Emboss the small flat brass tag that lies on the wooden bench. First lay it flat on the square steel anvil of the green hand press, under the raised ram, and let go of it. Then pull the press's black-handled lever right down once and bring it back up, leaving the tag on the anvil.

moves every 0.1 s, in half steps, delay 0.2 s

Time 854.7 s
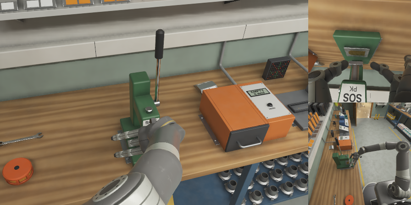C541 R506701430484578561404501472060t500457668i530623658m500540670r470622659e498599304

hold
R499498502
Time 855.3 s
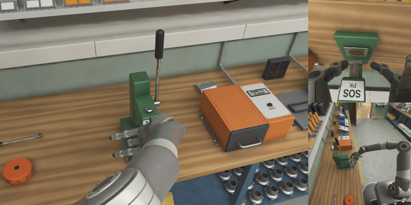C541 R506700429484579559404501472060t500457668i530625657m500540670r470624657e496598304

hold
Rt500497502i500498502m500503502r500499501
Rt500486508i500490508m500510505r500491507
Rt500468511i500479515m500528510r500479515
Rt500461508i500475516m500538508r500471518
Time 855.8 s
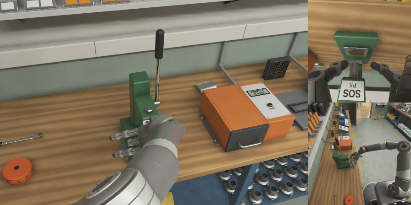C541 R506700429484579559404501472063t500456668i530624657m500542671r470624658e497598304

Rt500466503i500475514m500535504r500474515
Rt500480499r500484508
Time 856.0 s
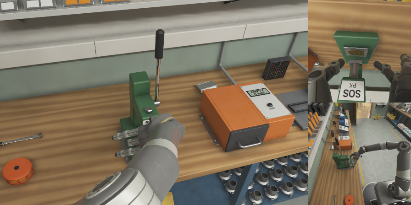C541 R506700429484579559404501472098t500438677i530611667m500559678r470612667e497598304

Rm500512498
Rt500494498
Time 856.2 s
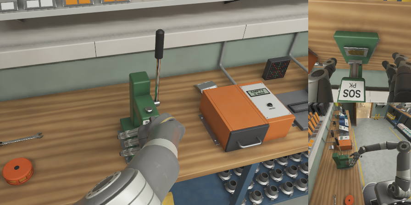C541 R506700429484579559404501472144t500416678i530597675m500583680r470595676e496598304

hold
R499488502503500499500t500505498i500491500m500492499r500491500
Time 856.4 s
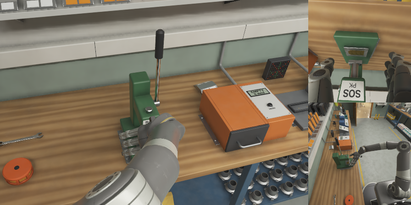C541 R506700429484579559404501472152t500412678i530592678m500588679r470591678e496598304

R502468505506504496500t500511499i500487500m500488499r500487500
R504444509513508493500i500489500m500489500r500488500
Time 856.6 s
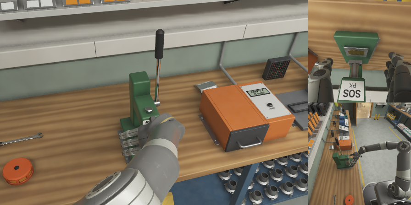C541 R506700429484579559404501472152t500408676i530591678m500590678r470591678e497598304

R504420515518512491500t500509500i500489500m500489500r500489500
R504402518523516489500t500507500i500489500m500488500r500489500
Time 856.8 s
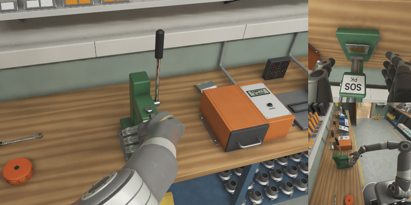C541 R507695430487577562403504475140t500417676i530581678m500580678r470580678e495596303

R503396521526518488500t500507500i500489500m500489500r500489500
R501396521528520489500t500507500i500489500m500489500r500489500
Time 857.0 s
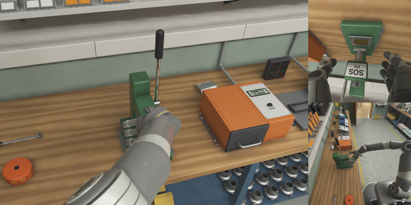C541 R507685432493573568402509480130t500421676i530575678m500575678r470575678e492592300

R500398522529520492500t500507500i500489500m500488500r500489500
R497404523530522493500t500507500i500489500m500488500r500488500
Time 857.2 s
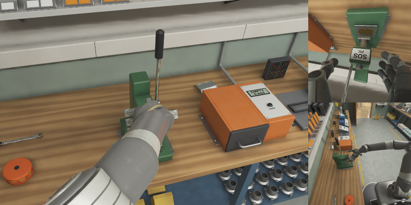C541 R508674435501566575402515488119t500425676i530568678m500567678r470568678e487587297

R495412522530524493500t500508500i500489500m500488500r500488500
R491420522531524496500t500509500i500489500m500488500r500488500
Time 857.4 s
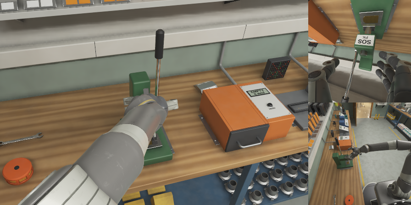C541 R508662437509557581402518498108t500429677i530562678m500560678r470561678e481583294

R490428520530524497500t500510500i500488500m500488500r500488500e449470508
R490434520530526499500t500510500i500488500m500488500r500488500e449472517
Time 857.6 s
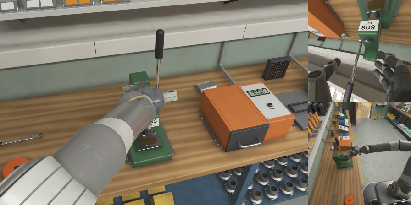C541 R507653440518548586402520509097t500433676i530555678m500553678r470554678e475578294

R488440519530526499500t500511500i500488500m500488500r500488500e449474526
R485442521530526499500t500511500i500488500m500495500r500489500e451476531
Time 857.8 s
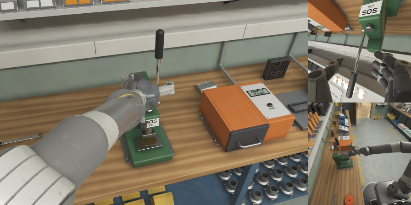C541 R507645442526538589404519521085t500438677i530548678m500546678r470547678e469575294

R486444520530526499500t500510500i500495500m500495500r500495500e453482535
R489444521530526499500t500511500i500495500m500496500r500496500
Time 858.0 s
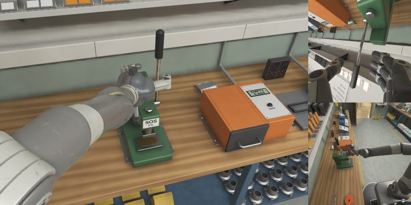C541 R505638444535528589406516532072t500444677i530541678m500540678r470540678e463572297

R490446524530524499500t500511500
R500452531527522500500t500512500
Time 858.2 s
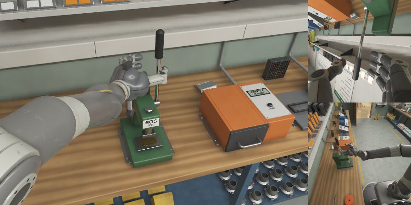C541 R504632446543518588410512542065t500450677i530537678m500538678r470536678e458570301

R516462544522520500500t500502499i500497499m500497499r500498499
R528478552516516499500t500504498i500494499m500494499r500494499
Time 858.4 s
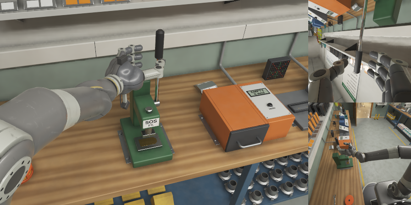C541 R503626449551509586414506550056t500456677i530536678m500535678r470535678e455569305

R532490552510510498500t500506499i500495500m500495500r500495500e561536549
R529496544507506499500t500505500e553534538
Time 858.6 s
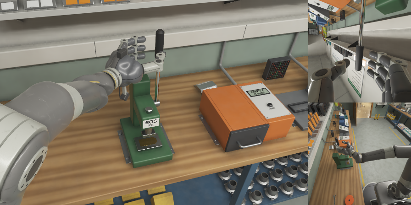C541 R506621454557503582418502557052t500459676i530534678m500534678r470534678e458571310

R526498533t500504500e537526530
R516500522t500504500e522518518
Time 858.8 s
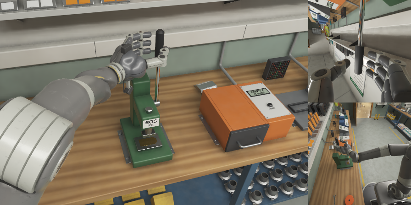C541 R509621460560500580420501560046t500462675i530531678m500531678r470530678e465575315

R507500508501500498500t500501500i500499500
Rt500504499i500497499m500497499r500497499
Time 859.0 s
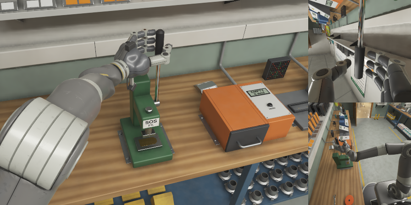C541 R512621463560499580420500560043t500464676i530530678m500530678r470530678e469578319

R498498499t500503500i500499500m500499500r500500499
Rt500504500i500495500m500495500r500495500
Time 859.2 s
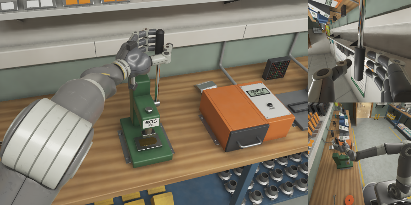C541 R512621464560499580420500560042t500465676i530530678m500530678r470530678e470579320

Rt500504501
Rt500504501i500495500m500495500
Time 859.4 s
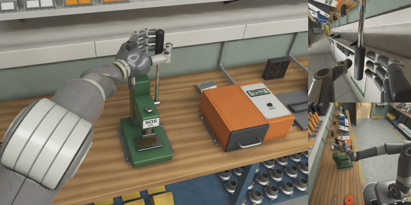C541 R512621464560499580420500560038t500467675i530528678m500529678r470528677e470579320

Rt500504500i500495500m500495500r500496500
Rt500505500i500495500m500495500r500495500
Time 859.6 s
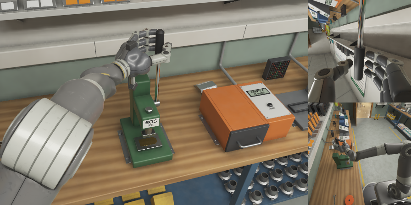C541 R512621464560499580420500560033t500469676i530525678m500526678r470526678e470579320

Rt500505500i500495500m500495500
Rt500505500i500495500m500495500r500495500
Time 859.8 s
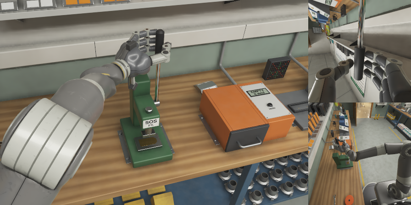C541 R512621464560499580420500560029t500471676i530523678m500523678r470524678e470579320

Rt500501500i500495500m500495500r500495500
Rt500499500i500500499m500501500r500499500
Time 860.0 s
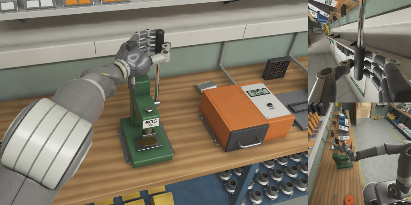C541 R512621464560499580420500560023t500474676i530520678m500520678r470521678e470579320

Rt500505498i500498499m500498499r500499499
Rt500511496i500496498m500496498r500497498
Rt500514496i500494498m500494498r500495498
Rt500512496
